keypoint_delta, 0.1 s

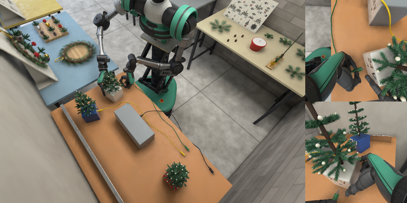R -281 948 675, 57 69 -44, -61 0 -79, 72, tips 15 -12 123, 15 106 124, 6 43 74, -10 41 66, -21 39 59. L -204 963 727, -75 66 -5, -61 -67 43, 1, tips 18 -34 106, 18 -56 108, 6 -45 63, -10 -43 56, -22 -42 51. Base. Camera 1776, 2 85 52, 100 -2 0

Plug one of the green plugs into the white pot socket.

R501500499494500493508500510t500510501i501498501m499500500l500500500 L499501494503504498498498502t501492496i501508496m500501501r500501500l500500500 B500500500
